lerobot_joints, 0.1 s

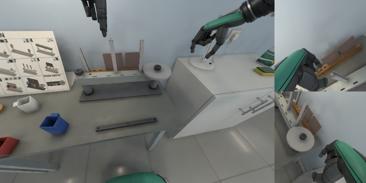R joints 74 56 -15 99 80 -100 -7, 552 -325 254, 0 0 -100, 83 55 0, 29, tips 15 16 124, 15 77 126, 6 44 74, -10 40 66, -21 39 60. L joints 120 23 -69 82 65 -98 55, 627 51 309, 1 1 -100, -100 -3 -1, 18, tips 15 -24 125, 15 -70 125, 6 -43 74, -10 -41 66, -21 -39 59. Torso joints 120. Base. Head -8 30. Camera 218 -13 408, 67 -12 -73, -13 -99 4
{"right_j1.pos": 74.5, "right_j2.pos": 56.3, "right_j3.pos": -14.8, "right_j4.pos": 98.9, "right_j5.pos": 79.8, "right_j6.pos": -100.5, "right_j7.pos": -7.0, "right_grip.pos": 30, "right_thumb_x.pos": 14.7, "right_thumb_y.pos": 16.3, "right_thumb_z.pos": 124.2, "right_index_x.pos": 15.4, "right_index_y.pos": 77.2, "right_index_z.pos": 125.7, "right_middle_x.pos": 6.2, "right_middle_y.pos": 43.6, "right_middle_z.pos": 74.1, "right_ring_x.pos": -9.9, "right_ring_y.pos": 40.1, "right_ring_z.pos": 65.7, "right_little_x.pos": -21.5, "right_little_y.pos": 39.4, "right_little_z.pos": 59.6, "left_j1.pos": 119.5, "left_j2.pos": 22.8, "left_j3.pos": -68.6, "left_j4.pos": 82.3, "left_j5.pos": 64.7, "left_j6.pos": -98.0, "left_j7.pos": 54.5, "left_grip.pos": 18, "left_thumb_x.pos": 15.1, "left_thumb_y.pos": -23.8, "left_thumb_z.pos": 124.6, "left_index_x.pos": 15.2, "left_index_y.pos": -69.5, "left_index_z.pos": 125.3, "left_middle_x.pos": 6.3, "left_middle_y.pos": -43.2, "left_middle_z.pos": 74.2, "left_ring_x.pos": -9.9, "left_ring_y.pos": -40.7, "left_ring_z.pos": 65.8, "left_little_x.pos": -21.4, "left_little_y.pos": -39.3, "left_little_z.pos": 59.4, "t1.pos": 120.3, "forward.pos": 0.0, "left.pos": 0.0, "turn_left.pos": 0.0, "pan.pos": -8.0, "tilt.pos": 30.0}

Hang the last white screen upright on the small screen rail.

{"right_j1.pos": 74.5, "right_j2.pos": 56.3, "right_j3.pos": -14.7, "right_j4.pos": 98.9, "right_j5.pos": 79.8, "right_j6.pos": -100.5, "right_j7.pos": -7.0, "right_grip.pos": 30, "right_thumb_x.pos": 14.7, "right_thumb_y.pos": 16.1, "right_thumb_z.pos": 124.2, "right_index_x.pos": 15.4, "right_index_y.pos": 77.7, "right_index_z.pos": 125.7, "right_middle_x.pos": 6.2, "right_middle_y.pos": 43.1, "right_middle_z.pos": 73.7, "right_ring_x.pos": -9.9, "right_ring_y.pos": 40.1, "right_ring_z.pos": 65.6, "right_little_x.pos": -21.2, "right_little_y.pos": 39.3, "right_little_z.pos": 58.9, "left_j1.pos": 118.7, "left_j2.pos": 24.7, "left_j3.pos": -68.2, "left_j4.pos": 77.7, "left_j5.pos": 64.0, "left_j6.pos": -95.2, "left_j7.pos": 48.6, "left_grip.pos": 18, "left_thumb_x.pos": 15.0, "left_thumb_y.pos": -24.0, "left_thumb_z.pos": 124.6, "left_index_x.pos": 15.2, "left_index_y.pos": -69.2, "left_index_z.pos": 125.9, "left_middle_x.pos": 6.2, "left_middle_y.pos": -43.5, "left_middle_z.pos": 73.8, "left_ring_x.pos": -9.9, "left_ring_y.pos": -40.6, "left_ring_z.pos": 65.8, "left_little_x.pos": -21.4, "left_little_y.pos": -39.2, "left_little_z.pos": 59.0, "t1.pos": 120.2, "forward.pos": 0.0, "left.pos": 0.0, "turn_left.pos": 0.0, "pan.pos": -7.9, "tilt.pos": 30.0}
